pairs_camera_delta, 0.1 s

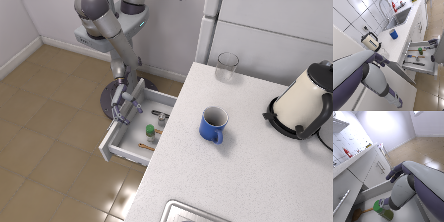R -146 22 912, 66 75 2, -67 60 -44, 63, tips 17 11 137, 26 90 138, 5 91 138, -15 88 134. L 38 -504 867, -3 58 81, -47 -72 50, 106, tips 17 12 136, 28 -115 137, 6 -116 138, -18 -116 134. Camera 917, 3 -58 -81

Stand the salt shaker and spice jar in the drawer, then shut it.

R: position x=-57 y=-19 z=-22 rotation rx=-4.5 ry=+2.8 rz=-5.3 grip=+4 thumb thumb_x=+0 thumb_y=-1 thumb_z=+0 index index_x=+0 index_y=+3 index_z=+0 middle middle_x=+0 middle_y=+2 middle_z=+0 ring ring_x=-1 ring_y=+4 ring_z=+0 | L: position x=+0 y=+0 z=+0 rotation rx=+0.0 ry=+0.1 rz=-0.1
